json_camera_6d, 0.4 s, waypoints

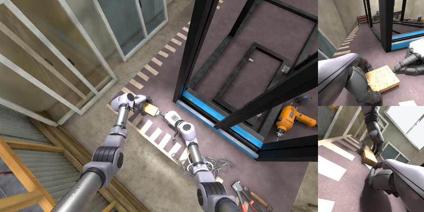R 52 91 948, -16 16 97, -59 -81 3, 0, tips 33 78 95, 26 110 121, 5 40 64, -11 38 58, -27 36 54. L -77 9 938, 37 52 77, -49 82 -31, 57, tips 15 -10 124, 24 -82 125, 5 -82 125, -14 -83 122, -34 -76 110. Base. Camera 908, 0 -36 -93
{"right": {"position": [0.052, 0.091, 0.948], "rotation": [-0.795, 0.565, -0.221, -0.585, -0.810, 0.033], "gripper": 0.000, "thumb": [0.033, 0.078, 0.095], "index": [0.026, 0.110, 0.121], "middle": [0.005, 0.040, 0.064], "ring": [-0.011, 0.038, 0.058], "little": [-0.027, 0.036, 0.054]}, "left": {"position": [-0.077, 0.009, 0.938], "rotation": [0.792, 0.260, -0.552, -0.486, 0.815, -0.314], "gripper": 0.057, "thumb": [0.015, -0.010, 0.124], "index": [0.024, -0.082, 0.125], "middle": [0.005, -0.082, 0.125], "ring": [-0.014, -0.083, 0.122], "little": [-0.034, -0.076, 0.110]}, "base": [0.000, 0.000, 0.000]}

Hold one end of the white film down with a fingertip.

{"right": {"position": [0.052, 0.093, 0.950], "rotation": [-0.794, 0.567, -0.220, -0.588, -0.807, 0.043], "gripper": 0.000, "thumb": [0.034, 0.079, 0.095], "index": [0.026, 0.105, 0.123], "middle": [0.005, 0.040, 0.063], "ring": [-0.011, 0.038, 0.058], "little": [-0.027, 0.036, 0.054]}, "left": {"position": [-0.077, 0.013, 0.945], "rotation": [0.792, 0.259, -0.553, -0.486, 0.815, -0.315], "gripper": 0.042, "thumb": [0.016, -0.028, 0.122], "index": [0.025, -0.071, 0.124], "middle": [0.005, -0.077, 0.124], "ring": [-0.016, -0.081, 0.121], "little": [-0.035, -0.076, 0.110]}, "base": [0.000, 0.000, 0.000]}
